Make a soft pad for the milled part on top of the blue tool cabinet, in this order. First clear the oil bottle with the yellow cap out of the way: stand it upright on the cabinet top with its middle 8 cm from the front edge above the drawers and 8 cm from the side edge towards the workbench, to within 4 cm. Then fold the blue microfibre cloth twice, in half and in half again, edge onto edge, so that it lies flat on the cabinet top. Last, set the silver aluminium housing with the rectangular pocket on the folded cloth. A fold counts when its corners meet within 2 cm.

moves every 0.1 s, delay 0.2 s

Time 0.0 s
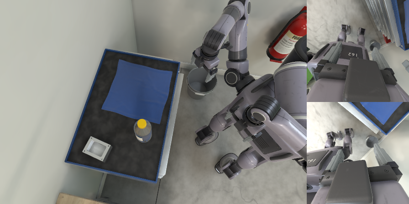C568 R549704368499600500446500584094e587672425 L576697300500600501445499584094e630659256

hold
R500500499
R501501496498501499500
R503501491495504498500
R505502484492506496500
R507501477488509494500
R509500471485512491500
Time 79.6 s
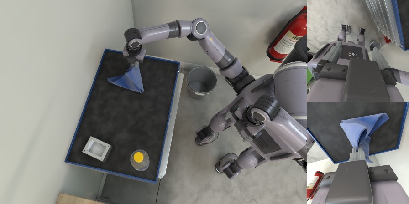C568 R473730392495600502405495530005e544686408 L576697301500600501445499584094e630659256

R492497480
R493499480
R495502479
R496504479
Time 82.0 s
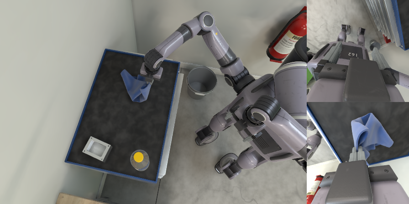C568 R494740372489599502404489526005e553687420 L576697300500600501445499584094e630659255

R520527498501500502500
R516526498501500503500
R512524498500499503500
R509523499500499502500
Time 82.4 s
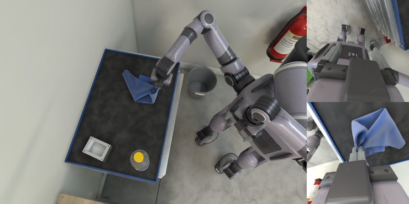C568 R503752370485599503405485526005e555693426 L576697300500600501445499584094e630659255

R506521500
R503518500501500501500
R502511500
hold
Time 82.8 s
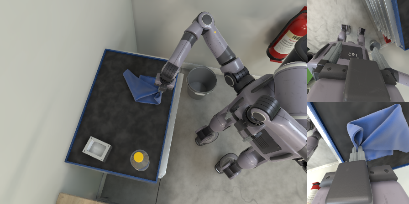C568 R506761370483599503405483526005e555697428 L576697300500600501445499584094e630659255

R500500500
hold
R499500500500500501500
R500500500501500506500
R500501500501500511500
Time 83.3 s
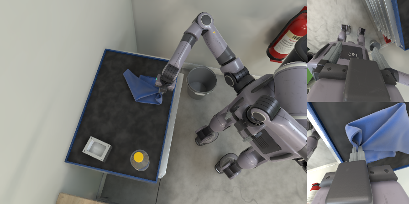C568 R506761370483598503405483526005e555698428 L576697300500600501445499584094e630659255

R500501501502500515500
R499501501503500516500
R499501500503500517500
R499501500503500517500
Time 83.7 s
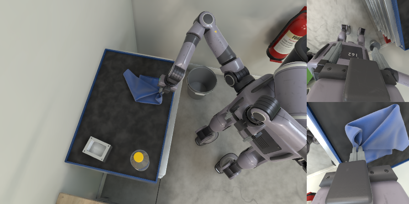C568 R506762370465593506410464525005e558698430 L576697301500600501445499584094e630659255

R500500500502500516500
R500500501502500514500
R500500501502500511500
R499500500501500508500
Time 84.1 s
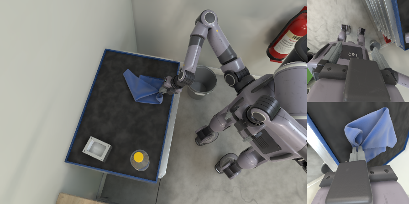C568 R506762370445583509420445524005e560696431 L576697300500600501445499584094e630659255

hold
hold
hold
R500500500500500500521
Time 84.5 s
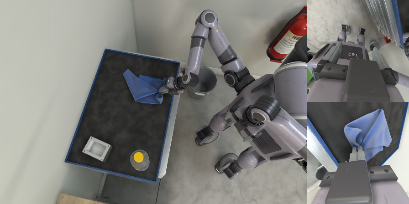C568 R506762370440579509424439523005e559696431 L576697300500600501445499584094e630659255

hold
hold
hold
hold
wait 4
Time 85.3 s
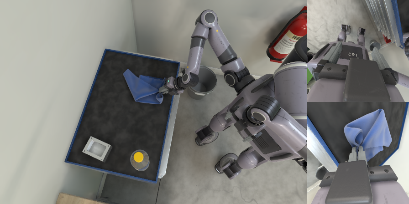C568 R506762370440579509424439523026e559696431 L576697300500600501445499584094e630659255

hold
R505494500500500494500e505491499
R510488499499500487500
R510481498498500484500
